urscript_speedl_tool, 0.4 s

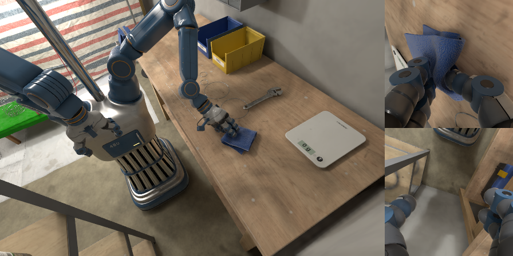R -364 456 322, 0 100 0, 70 0 71, 79, tips 0 -51 116, 15 51 117, -15 50 118. L 51 605 428, 60 70 -40, -58 72 38, 14, tips 0 7 112, 15 -32 126, -16 -28 125. Camera 642, -12 80 59, 99 14 0

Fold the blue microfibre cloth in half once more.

speedl(in_tool([0.000, 0.000, 0.000, 0.00, 0.00, 0.00]), a=5) # right
rq_move(77) # right
set_thumb([0.000, 0.000, 0.000]) # right
set_index([0.000, 0.000, 0.000]) # right
set_middle([0.000, 0.000, 0.000]) # right
speedl(in_tool([0.000, 0.000, 0.000, 0.00, 0.00, 0.00]), a=5) # left
rq_move(188) # left
set_thumb([0.000, 0.014, 0.003]) # left
set_index([0.000, -0.011, -0.002]) # left
set_middle([0.000, -0.011, -0.001]) # left
